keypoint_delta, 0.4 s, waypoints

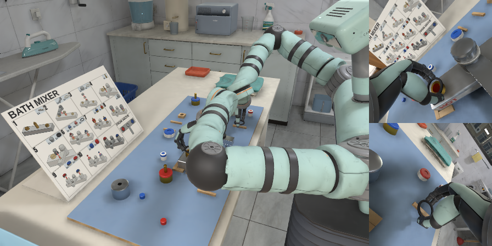R 206 546 955, 0 100 0, 40 0 92, 37, tips 13 14 104, 20 63 106, 5 63 105. L 5 511 731, 0 100 0, 96 0 -27, 37, tips 13 -13 105, 20 -62 105, 6 -63 105. Base. Camera 587, -1 50 87, 100 3 0

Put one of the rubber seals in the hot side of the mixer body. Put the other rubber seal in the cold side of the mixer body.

R500500500506500514494500487t500504500i499498499m500497500 L500502500486500503514500496t500496499i500502499m500502500 B500500500
